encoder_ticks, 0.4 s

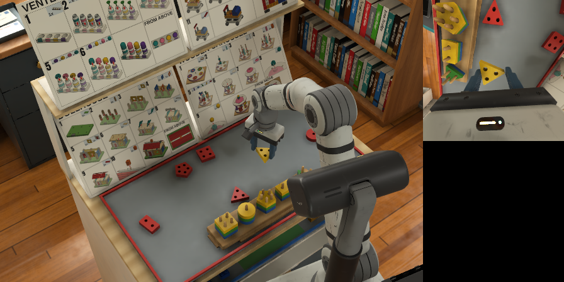R joints 0 21 111 1 47 -123, 540 0 964, 1 1 -100, 84 54 1, 54. Torso joints 480. Base. Camera -503 559 2299, 63 -24 -74, -38 -92 -3
2050,2290,3314,2054,2582,646,54,480,0,0,2048

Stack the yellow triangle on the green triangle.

2169,2207,3448,2047,2536,741,50,480,0,0,2048
